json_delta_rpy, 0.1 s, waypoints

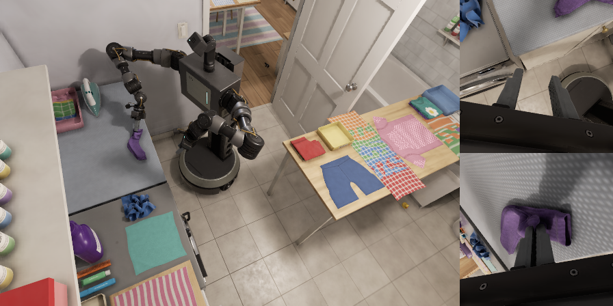R 496 -192 878, 56 37 -74, -62 -41 -67, 3. L 466 220 1070, 35 -35 -87, -80 -59 -9, 38. Base. Camera 924 897 2238, -45 -34 -83, -70 71 9

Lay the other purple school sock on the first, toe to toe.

{"right": {"position": {"x": -6.5, "y": -3.3, "z": -0.3}, "rotation": {"roll": -0.8, "pitch": 0.3, "yaw": 0.1}}, "left": {"position": {"x": -0.4, "y": 0.5, "z": 0.7}, "rotation": {"roll": 0.1, "pitch": 0.1, "yaw": -0.2}}}
